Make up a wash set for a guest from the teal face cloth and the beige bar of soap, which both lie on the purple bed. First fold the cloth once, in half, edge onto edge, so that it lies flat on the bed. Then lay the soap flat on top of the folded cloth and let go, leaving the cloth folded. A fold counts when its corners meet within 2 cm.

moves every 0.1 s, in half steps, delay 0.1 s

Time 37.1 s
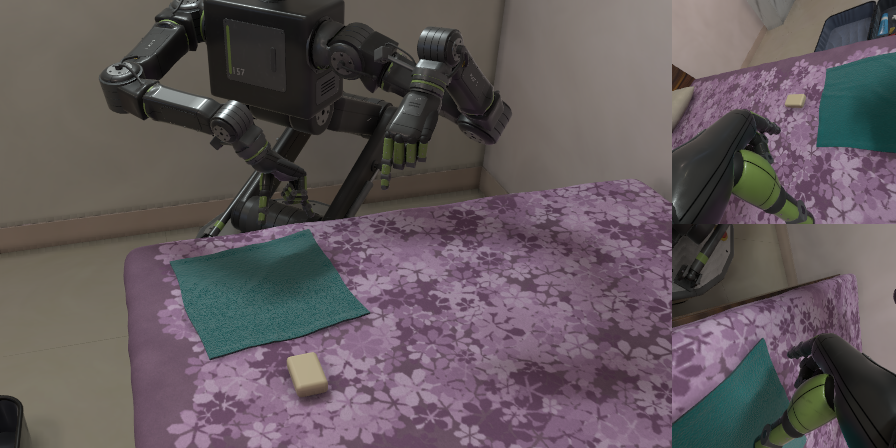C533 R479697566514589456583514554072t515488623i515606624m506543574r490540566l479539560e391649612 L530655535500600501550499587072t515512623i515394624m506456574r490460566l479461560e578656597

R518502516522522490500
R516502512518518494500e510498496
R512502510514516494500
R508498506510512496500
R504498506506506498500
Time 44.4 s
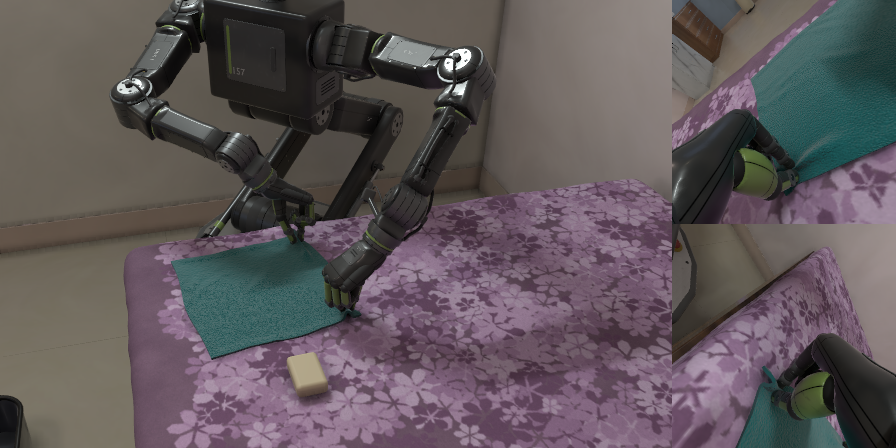C533 R483711568513594470592500539000t514538625i516553626m506543572r490540563l479539557e395657613 L506712511500600500592500540000t515467625i517453624m506456570r490460562l479460556e562624572

R496502500m500500497r500500497 L498500502m500500497r500500497l500500498
R494494500m500500497r500500497l500500498 L498490502m500500497l500500498
R494480500m500500497r500500497l500500498 L496476500m500500497r500500497l500500498
R492462498m500500497l500500498 L492462498m500500497l500499498
R488448496m500500497r500501498l500501498 L488448498r499499498
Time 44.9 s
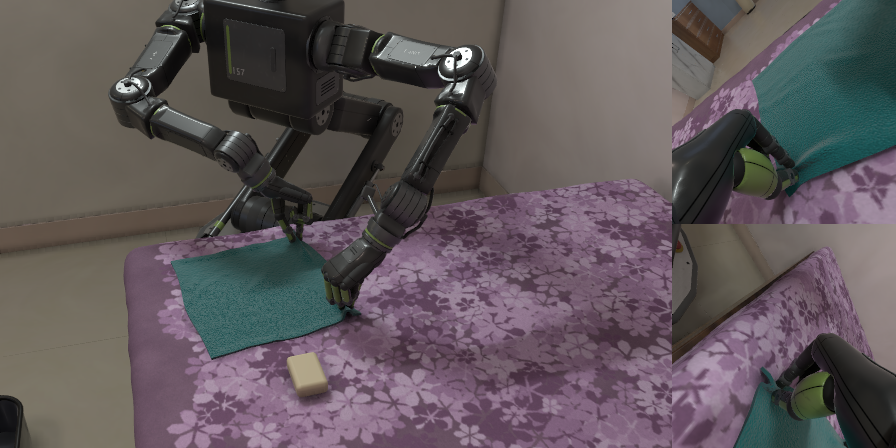C533 R482709567513595470592500539000t514538625i516553626m506543567r491540559l479540554e394654613 L505709510500600500592500540000t515466625i517452624m506456565r491460558l479460553e562622573

R488458498m500500497l500501498 L490456500m500499498l500499499
R494480500m500501498r499501498 L496478500r500499499l500499499
Rr499501499l500501499 Lr500499499
Rm500501499 Lr500498499
Rr500502499
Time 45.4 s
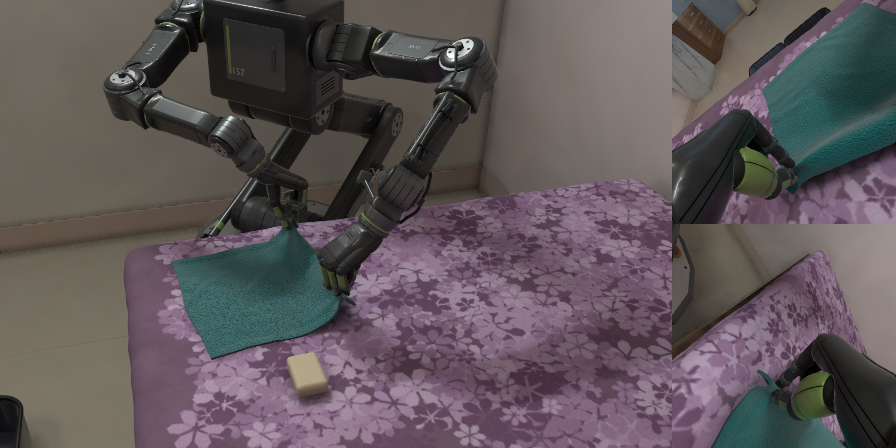C533 R480702567513595470592500539000t514538625i516553626m506545563r490541557l478542551e392652613 L504703510500600500592500540000t515466625i517452625m506455563r490458556l478458551e562620573

R500496502
hold
R500496502e502506498 L500496502e502508502
Re500510496 Le504514506
Re500512496 Le506520508
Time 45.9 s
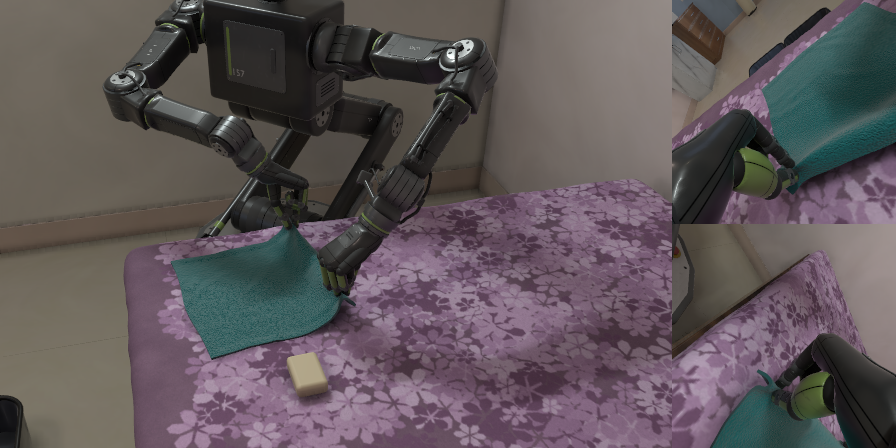C533 R480702567512595470592500539000t514538625i516553626m506545563r490543556l478542551e392653612 L504703510500600500592500540000t515466625i517452625m506455563r490457556l478458551e563621574

Re500514496 Le508522508
Re500514496 L500494502e506524508
Re500516496 Le506528510
Re502518496 Le506530508
Re502516496 Le506528508
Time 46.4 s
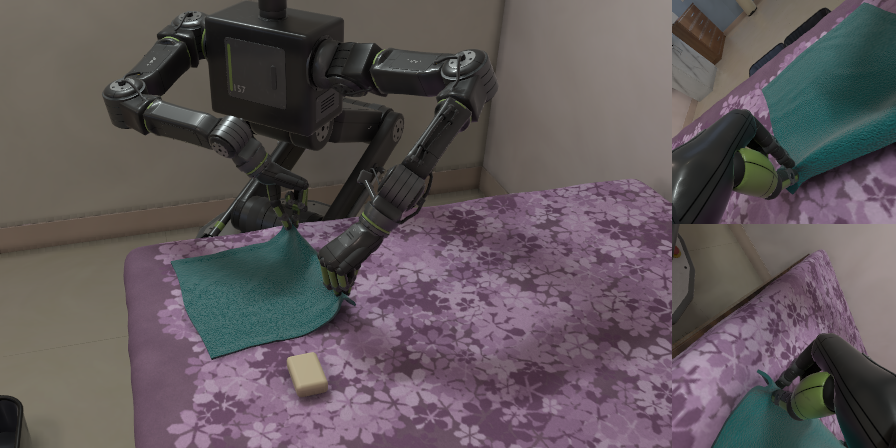C533 R480702567512595470592500539000t514538625i516553626m506545563r490543556l478542551e391657612 L504702510500600500592500540000t515466625i517452625m506455563r490457556l478458551e564628576

Re502516496 Le504526506
Re504514496 Le504524506
Re504512498 L500498502e502518504
Re504508498 Le502514502
R500500502
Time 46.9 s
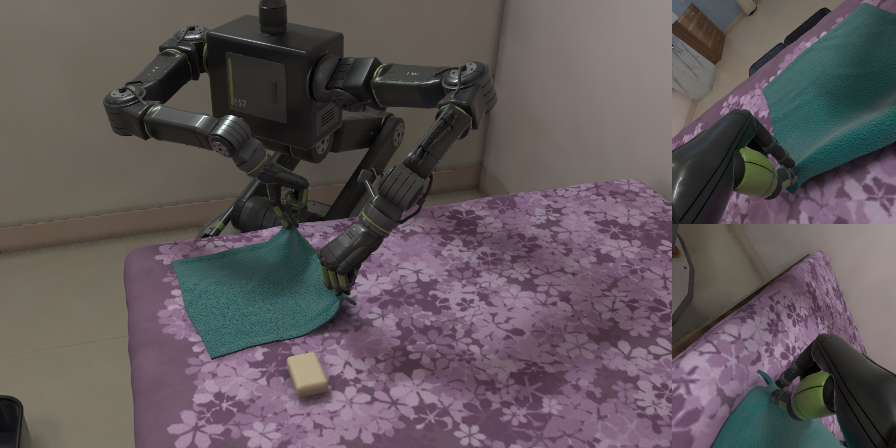C533 R480702567512595470592500539000t514538625i516553626m506545563r490543556l478542551e391661611 L504702510500600500592500540000t515466625i517452625m506455563r490457556l478458551e565633578

L498498502
hold
hold
hold
R480478494e492472500 L484478496498500500500
R460460485e480448504 L464458487494500500500
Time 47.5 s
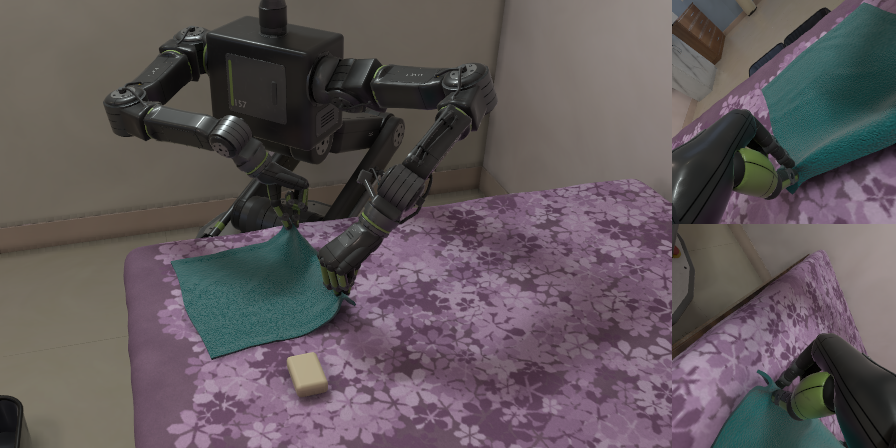C533 R479701566512595470592500539000t514538625i516553626m506545563r490543556l478542551e390658611 L502701509500600499592501540000t515466625i517452625m506455563r490457556l478458551e564633577

R440458477e476454507 L444454479492500500500
R427468470e474476509 L431466474490500500500
R417484464502498500500 L423486470490498500500
R417500464 L421502468490498500500
R417516464500500500500 L421516470490500500500
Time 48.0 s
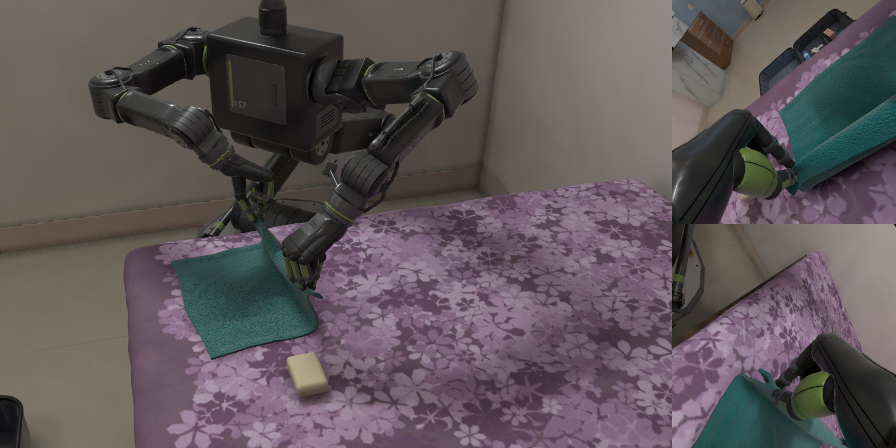C533 R459694557513595471592500540000t514538625i516553626m506545563r490543556l478542551e383653614 L484695501501600491592503540000t515466625i517452625m506455563r490457556l478458551e550625570

R419528466 L425526470490500500500
R421534468 L427534470490500500500
R427538470 L431540473490500500500
R437532475 L440534479490500502500
R450524479 L452526483492500502500
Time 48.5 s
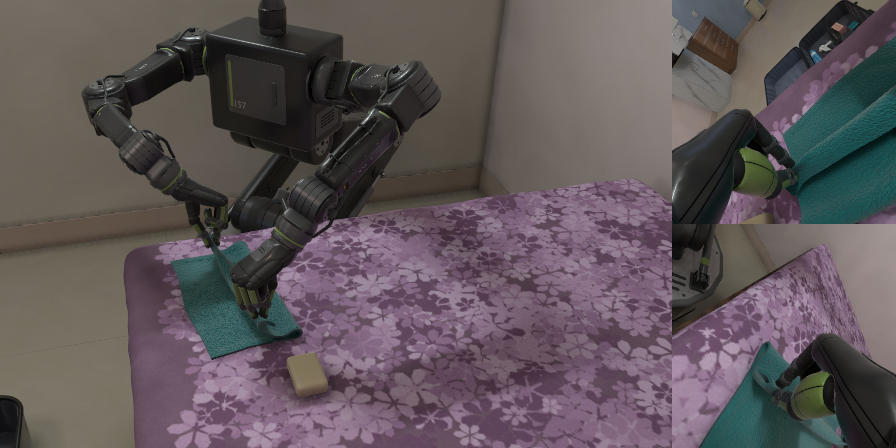C533 R439704548513595471592499539000t514538625i516553626m506545563r490543556l478542551e379659616 L465705492501599483592506540000t515466625i517452625m506455563r490457556l478458551e532628560

R464516487 L468516489494500500500
R476510491 L478508492
R486502496 L488502496
L496500500498500500500
R500498502
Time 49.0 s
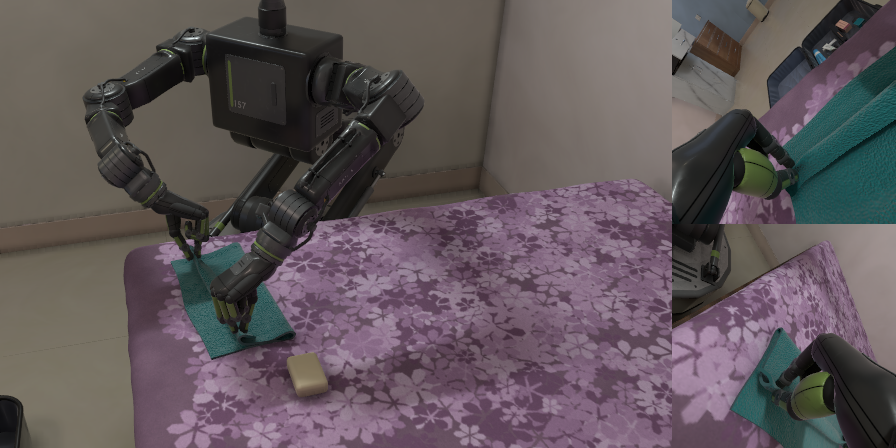C533 R433707545513595470592500540000t514538625i516553626m506545563r490543556l478542551e380660616 L460708490502598480592506539000t515466625i517452625m506455563r490457556l478458551e527630558

hold
L500496502
Rt505531485i507467482m500500501 Lt504466485i506528484
Rt502513494i502486494m500499504r500499504l500499501 Lt501493499i501499500m500501504r500501504l501502502
R498498500t501489499i499512500m500500506l501498505 Lt500530501i498459503m500501509l501502506
Rt501480500i499521500m500498508r500498508l501498508 L498496500t501542499i498445499m500500508r500502505
Rt501478500i499525499m500499506 Lt500545496i498452496m500500506r500501503l500501503
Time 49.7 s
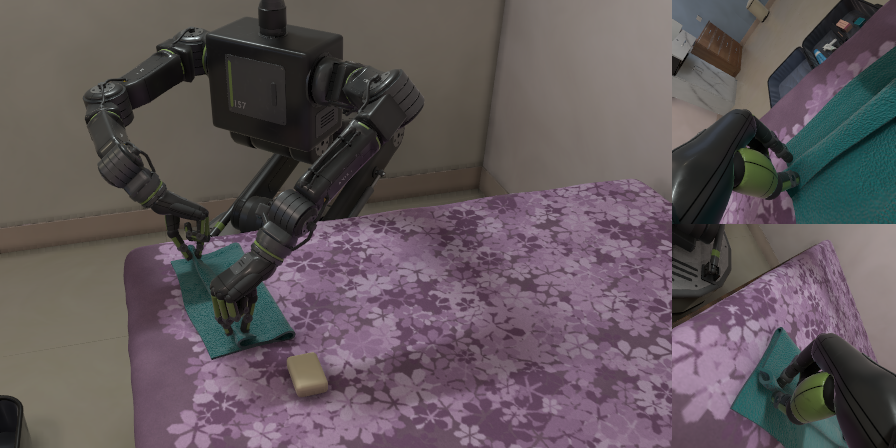C533 R433707545513595470592500540015t515525624i515568626m506543571r490541563l479539557e380660616 L459707490501598480592507539051t515497626i515407627m506456571r490459561l479460556e527630558

Rt500486500i500515499m500501503r500499505 Lt500524496i500477495m500500504l500500502
Rt500496500i500504499m500500502l500500501 Lr500500502l500500502
Rm500500502 Lm500500501r500500502l500500502
Lr500500502
Ri500499500 Li500501500r500500502l500500501
Lr500500502
L500498502
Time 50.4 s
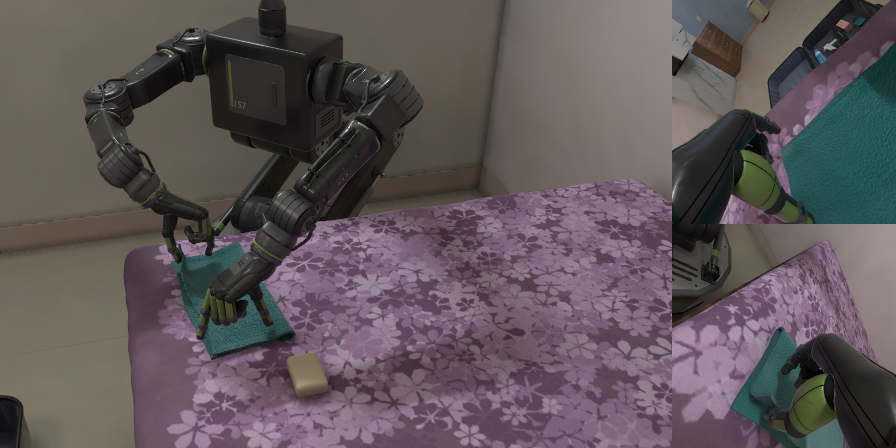C533 R433707545513595470592500540027t515518624i515576625m506543574r490540566l479539559e380660616 L459707490502598480592507539072t515513623i515395623m506456574r490459566l478460559e527630558

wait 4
R498496502 L498496502
R494496500 L494496500
R490498498 L490496498
R490498498 L488498498
R486496498 L486494496
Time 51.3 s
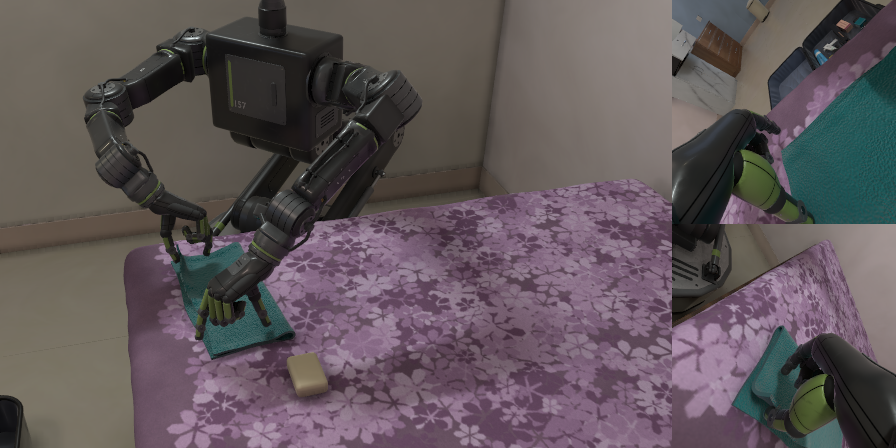C533 R431707544513595470592500539027t515518624i515576625m506543574r490540566l479539559e380660616 L458707489502598480592507539072t515513623i515395623m506456574r490459566l478460559e525631558

R478490494 L478488494
R478476494 L478476496
R488458500 L492460496
R496446508 L506446496500496502500
R496446518 L514444496502486506500
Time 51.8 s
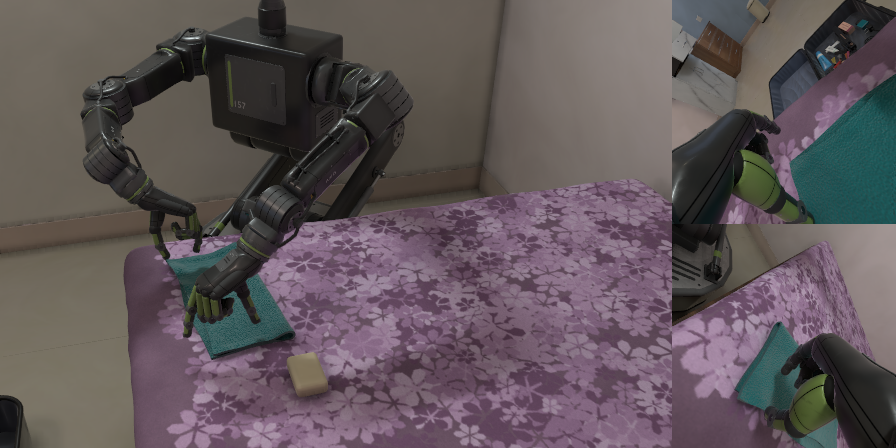C533 R427700543513595470592500540027t515518624i515576625m506543574r490540566l479539559e379656616 L455701487501598480592507540072t515513623i515395623m506456574r490459566l478460559e523628558

R494452522 L518450492506478510500
R494464522 L520464490508472512500e518486510
R494472522 L522476490508468512500e516490508
R495478524 L522480490508468512500e510484508
R493480528 L524480489508470512500
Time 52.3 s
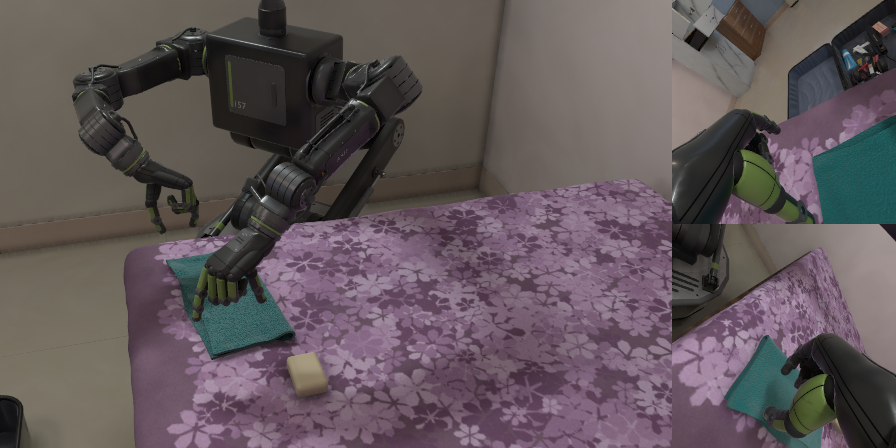C533 R426690548513595470592500539027t515518624i515576625m506543574r490540566l479539559e373652619 L460692485496599485578512561072t515513623i515395623m506456574r490459566l478460559e527623561

R491482530 L526484489508470512500
R491484532 L528490487508468512500e510490508
R491484534 L530490487506468512500e510492506
R491486534 L532492485508468512500e508494506
R489486536 L532494485508468514500
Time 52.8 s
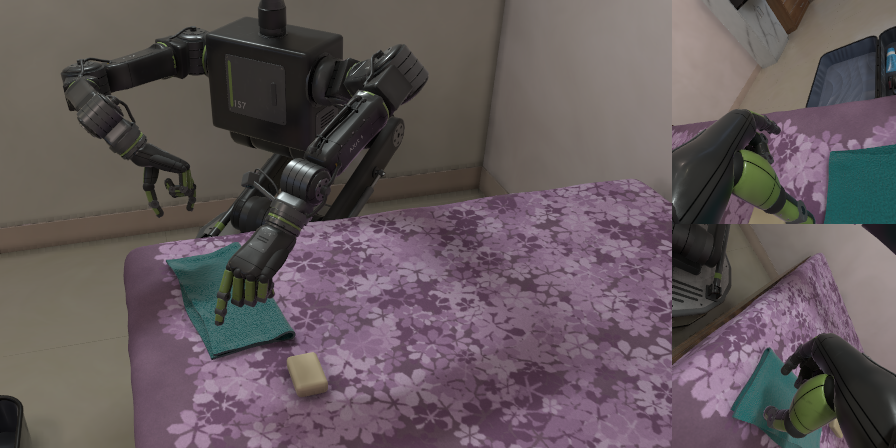C533 R423686557513595470592500539027t515518624i515576625m506543574r490540566l479539559e365651625 L468689481486599491552515584072t515513623i515395623m506456574r490459566l478460559e530620563

R489488536 L534496485508468514500
R489488538 L534498485508470512500
R489490538 L536500483508470512500e502496502
R489490538 L534502485508468512500e504500500
R489490538 L534504485508468512500e500500500
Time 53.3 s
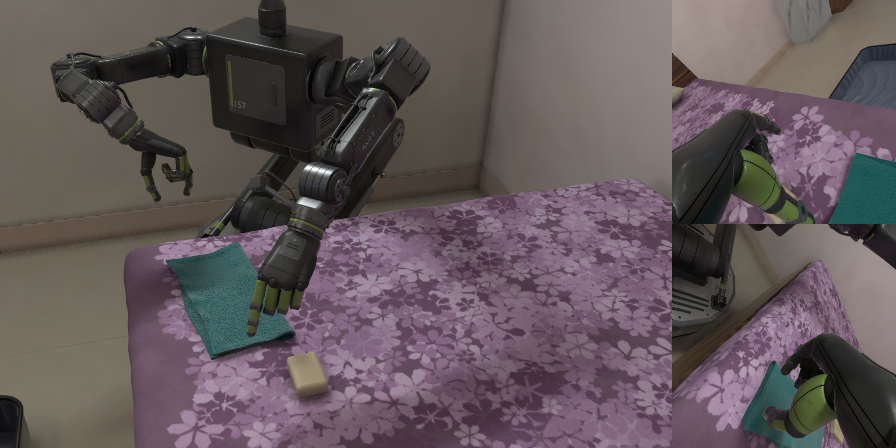C533 R420683567513595470592500539027t515518624i515576625m506543574r490540566l479539559e357650632 L478689476476597492522513597072t515513623i515395623m506456574r490459566l478460559e530618564

R489492538 L534506485506468512500e500502500
R489492538 L534506485506468512500e502504498
R491492536 L534510487508468512500e500506496
R491492534 L532512487508468514500e498506496
R491492532 L528514487508470514500e496508494
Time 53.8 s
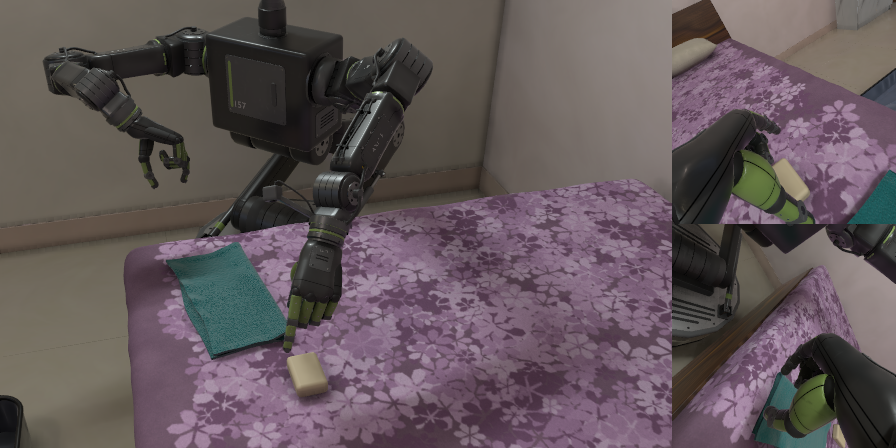C533 R417682577513595470592500539027t515518624i515576625m506543574r490540566l479539559e351650640 L487692472467594490491507599072t515513623i515395623m506456574r490459566l478460559e531619564

R491492528 L524516489508472512500e496510494
R494496522 L520516492506474508500e498512494
R496498518 L516512494504482506500e504514494
R496496516 L514514494502490504500e506516494
R496496514 L512514496e506516494
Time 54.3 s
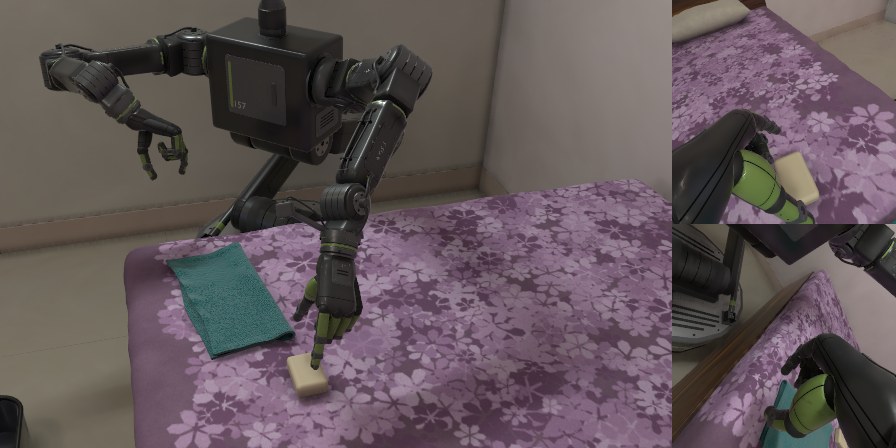C533 R416681582513595470592500539027t515518624i515576625m506543574r490540566l479539559e348650644 L492697469462592488472501596072t515513623i515395623m506456574r490459566l478460559e531622563

hold
R500498504500498500500 L500498502500500500500
hold
hold
hold
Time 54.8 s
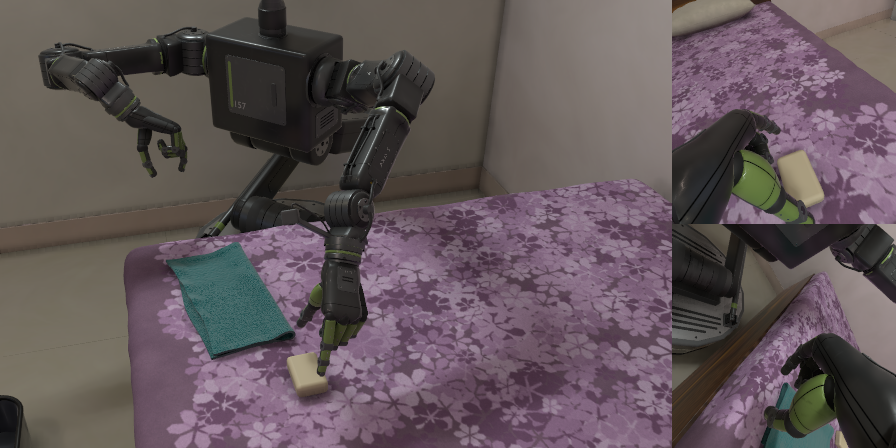C533 R416681583513595471592500540027t515518624i515576625m506543574r490540566l479539559e348650645 L493698469462592488471500596072t515513623i515395623m506456574r490459566l478460559e532623562

hold
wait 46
L494514500
L490532498500498502500
L488544498
L490546500
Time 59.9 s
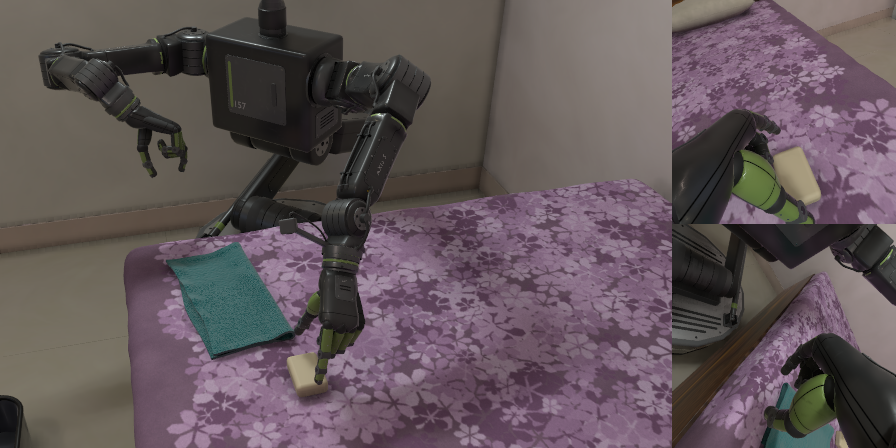C533 R416681583513595471592500540027t515518624i515576625m506543574r490540566l479539559e348650645 L491705468461591488470500595072t515513623i515395623m506456574r490459566l478460559e529626560

L494538500
L498526500
L500512502
hold
hold
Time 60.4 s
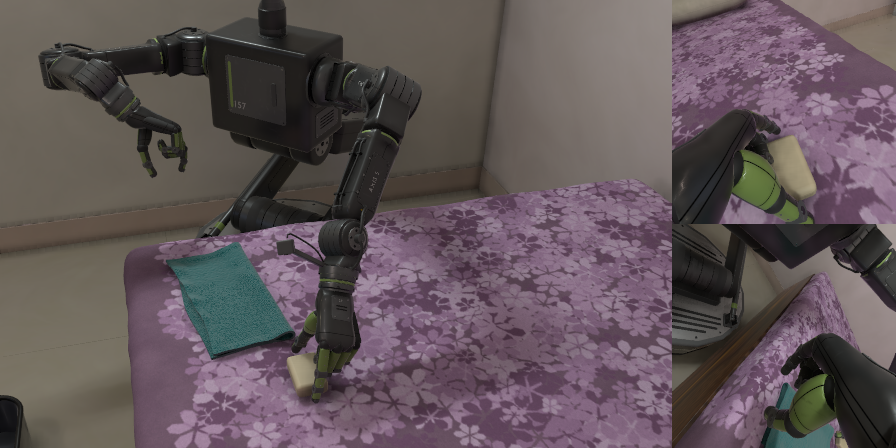C533 R416680583513595471592500540027t515518624i515576625m506543574r490540566l479539559e348650645 L491712468461591488470500595072t515513623i515395623m506456574r490459566l478460559e526629559

hold
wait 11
Lt500493502i500512502
Lt500488502i500519502
Lt500489501
Lt500489500i500501500
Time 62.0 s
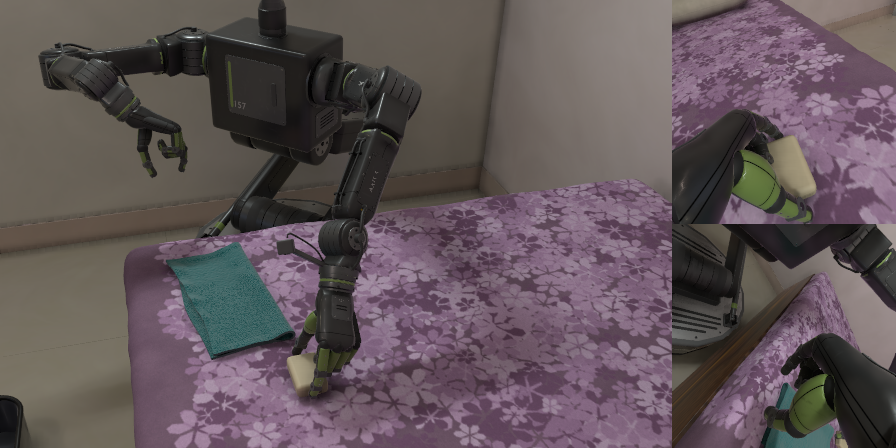C533 R416681583513595471592500540027t515518624i515576625m506543574r490540566l479539559e348650645 L491712468461591488470500595055t515503625i515410625m506456574r490459566l478460559e526629559

Lt500495501i500506500
Lt500483502i501521499m500500497r500500498l501500498
Lt501471501i502536496r500500497
Lt502465499i503536495m500500497l501500497
Lt502463498i503536494m500500497r500500497
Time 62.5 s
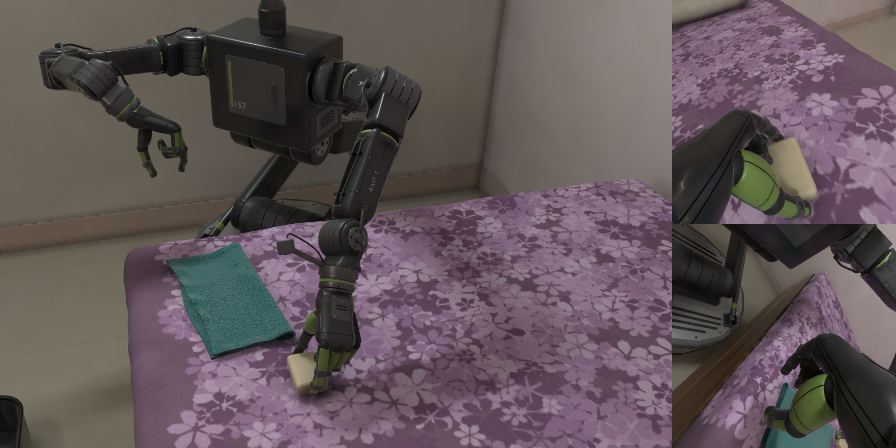C533 R416680583513595471592500540027t515518624i515576625m506543574r490540566l479539559e348650645 L491712468461591488470500595052t515501625i515412625m506456571r490459563l479460557e526629559

Lm500500497r500500497l500500498
Lm500500497r500500497l500500498
Lm500500497r500500497l500500498
hold
L498494502i503536494m500500497r500499497l500499498
L496480506
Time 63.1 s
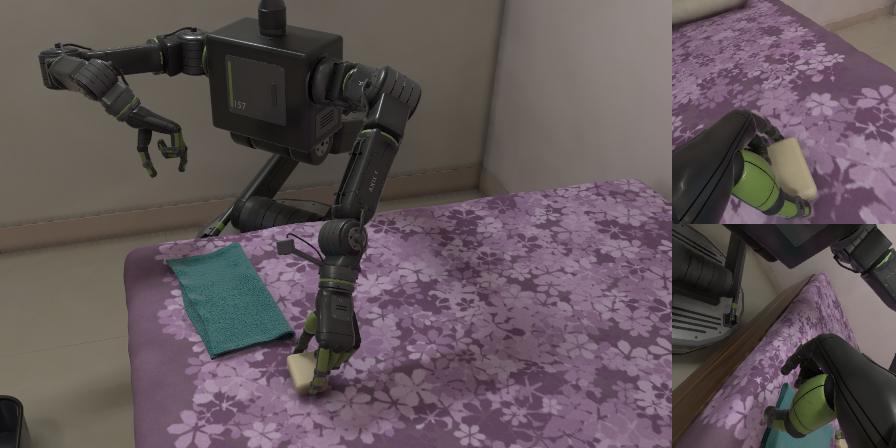C533 R416681583513595471592500540027t515518624i515576625m506543574r490540566l479539559e348650645 L491712468461591488470500595052t515501625i515412625m506456566r490459558l479460553e526629559

L492464514m500500497l500499498
L481452530m500499498r499499499e510462516
L469450545e516458520
L459454559e519458524
L451462569r500499499l500499499e528470523
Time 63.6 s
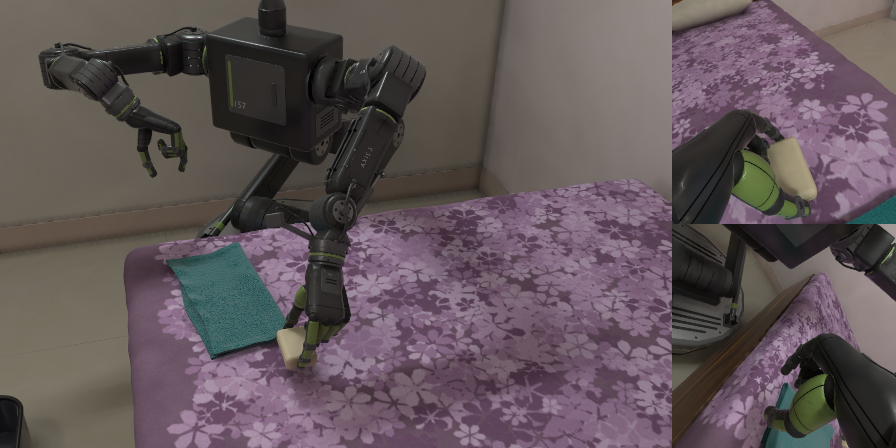C533 R416681583513595471592500540027t515518624i515576625m506543574r490540566l479539559e348650645 L482700479461591488470500595052t515501625i515412625m506455563r490458556l478459551e529619564

L444472577e536488517
L444480577e532502509
L444486579e518500506
L442492579e506502500
L442500579e492500498
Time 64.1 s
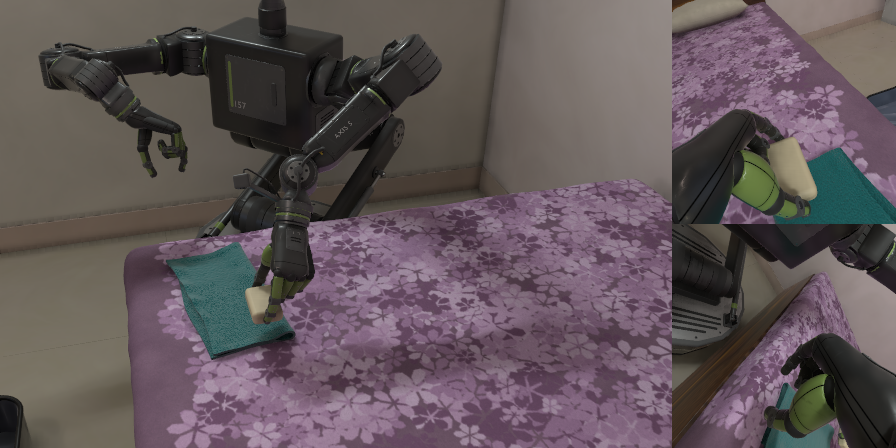C533 R416680583513595471592500540027t515518624i515576625m506543574r490540566l479539559e348650645 L468696497461591487470501595052t515501625i516412625m506455563r490457556l478458551e535617566

L442506577e478494496
L442516579e474508487
L446524573e474518483
L459532559e468518483
L469532543
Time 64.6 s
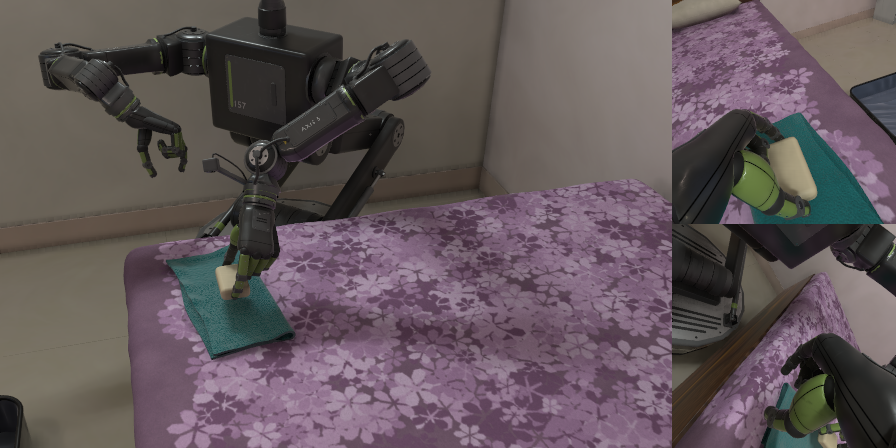C533 R416681583513595471592500540027t515518624i515576625m506543574r490540566l479539559e348650645 L454702516461591487470501595052t515501625i516412625m506455563r490457556l478458551e528619563

L479530528
L488528516e488526486
L496520508e502530488
L500514504e506524492
hold
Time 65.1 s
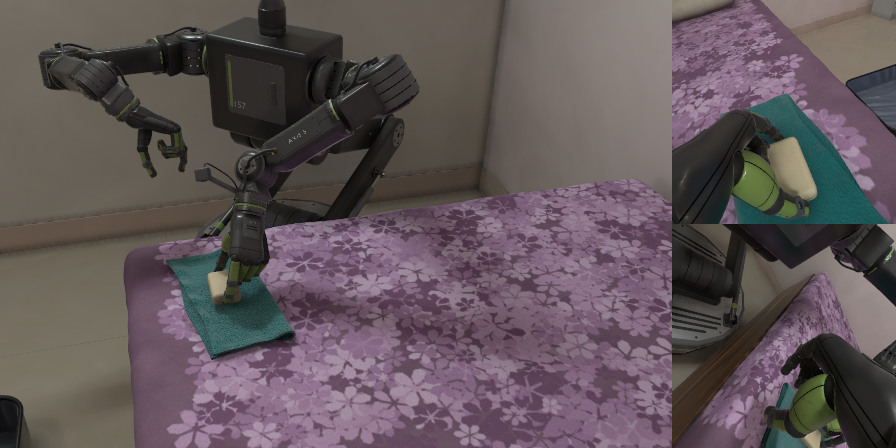C533 R416681583513595471592500540027t515518624i515576625m506543574r490540566l479539559e348650645 L451709521461591488470500595052t515501625i516412625m506455563r490457556l478458551e526625560

hold
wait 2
Lt503464498
hold
L500500500
hold
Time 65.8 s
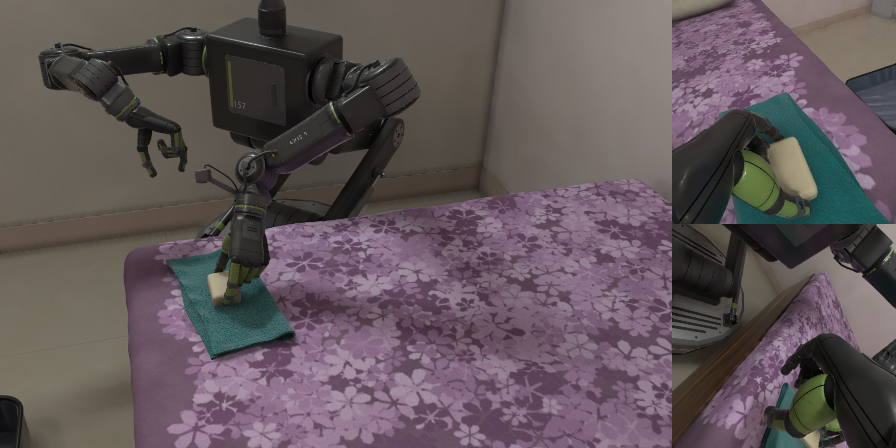C533 R416680583513595471592500540027t515518624i515576625m506543574r490540566l479539559e348650645 L451709520461591488470500595052t516501625i516412625m506455563r490457556l478458551e526625560

hold
Lt501466498i502534494
Lt501483501i501517499
Lt500501500i501500500
Lt500502500i501498500
Lt499504500i500496500
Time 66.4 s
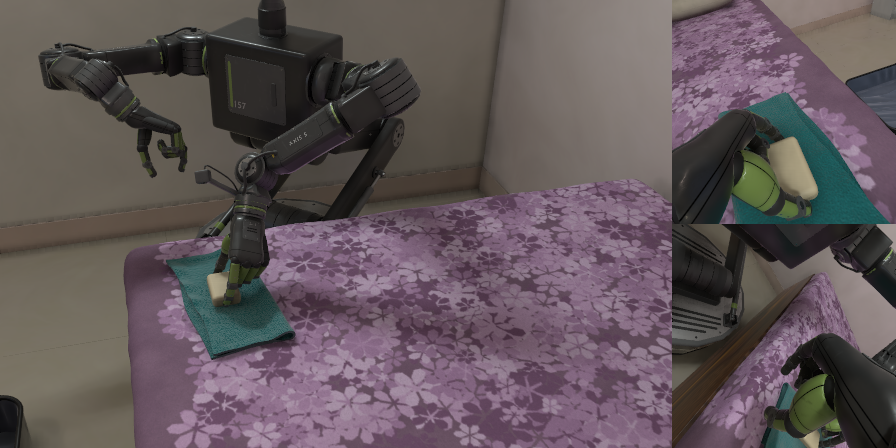C533 R416681583513595471592500540027t515518624i515576625m506543574r490540566l479539559e348650645 L451709520461591488470500595055t517503625i516411625m506455563r490457556l478458551e526625560

Lt499507499i499485499m500501503r500501502l500501502
Lt499508498i500486499m500501507r500501503l500501503
Lm500502507r500502507l501502506
Lt500502499m500500506l501501504
Lt500499500m500500504
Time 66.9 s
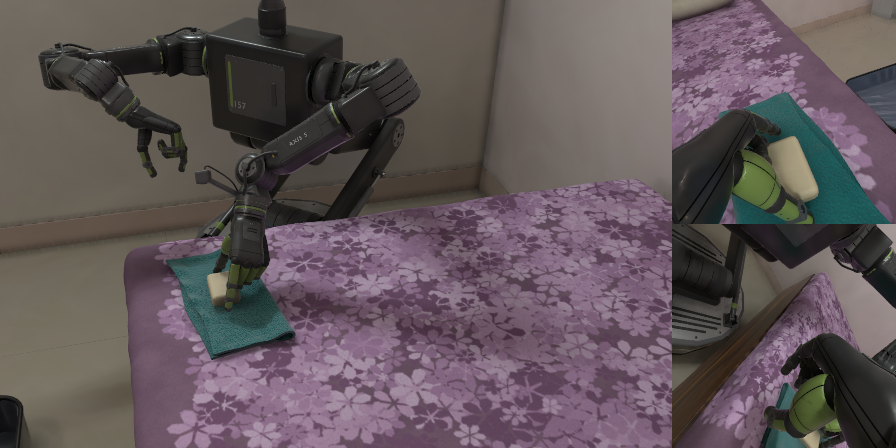C533 R416681583513595471592500540027t515518624i515576625m506543574r490540566l479539559e348650645 L451709520461591488470500595071t515512623i516396624m506457570r490459561l478460555e526625560

Lm500499503r500500502l500500502
Lm500500502r500500502
Lr500500502l500500502
Lr500500502
hold
L502490502l501501501
L502476502
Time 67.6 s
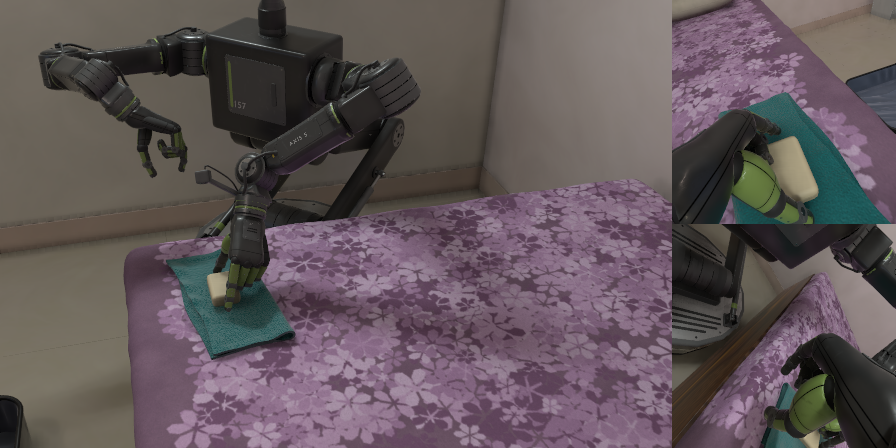C533 R416681583513595471592500540027t515518624i515576625m506543574r490540566l479539559e348650645 L451709520461591488470500595070t515511623i516396624m506457574r490460566l478460559e526625560

L502456504
L502438506
L504424510
L508416516
L513414524
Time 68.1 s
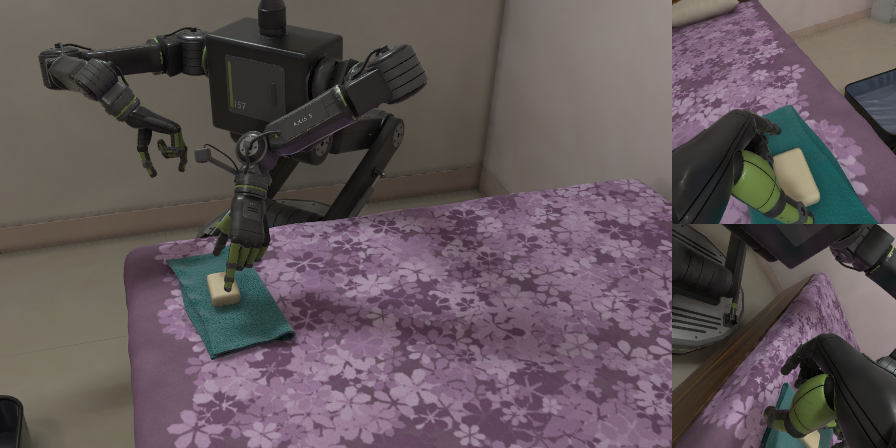C533 R416681583513595471592500540027t515518624i515576625m506543574r490540566l479539559e348650645 L451694522461591487470500595070t515511623i516396624m506457574r490460566l479461560e531617566

L517418532
L519430534
L517448532
L512468522
hold
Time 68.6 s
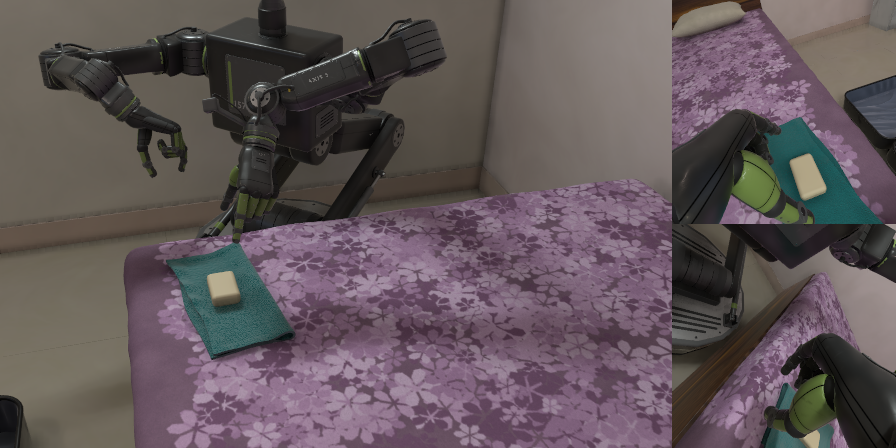C533 R416680583513595471592500540027t515518624i515576625m506543574r490540566l479539559e348650645 L456676530461591487470500595070t515511623i516396624m506457574r490460566l479461560e540610573

hold
hold
L500498502
hold
hold
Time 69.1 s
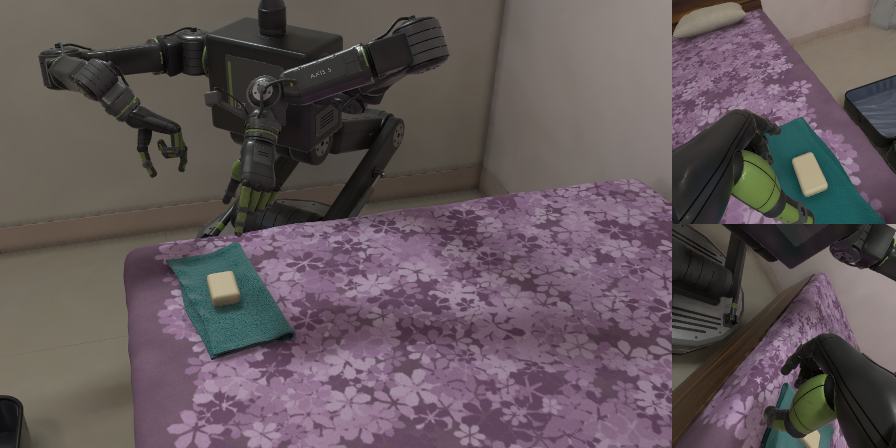C533 R416681583513595471592500540027t515518624i515576625m506543574r490540566l479539559e348650645 L456676530461591488470500595070t515511623i516396624m506457574r490460566l479461560e540610573

hold
hold
hold
hold
hold
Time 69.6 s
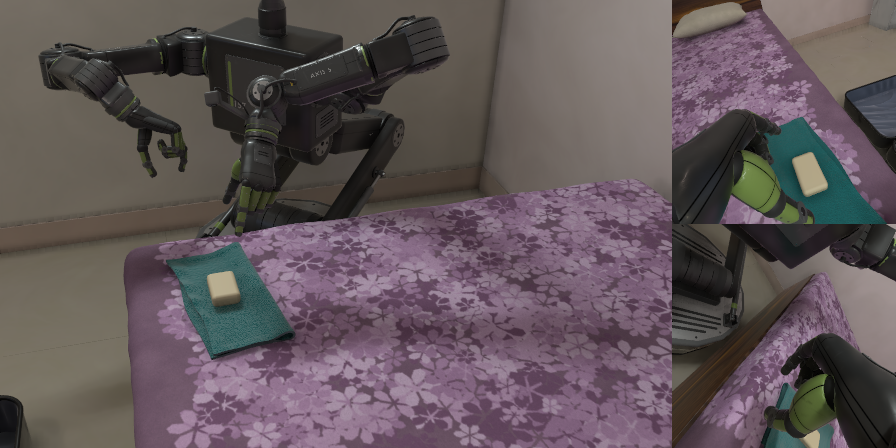C533 R416680583513595471592500540027t515518624i515576625m506543574r490540566l479539559e348650645 L456675530461591488470500595070t515511623i516396624m506457574r490460566l479461560e540610573

done
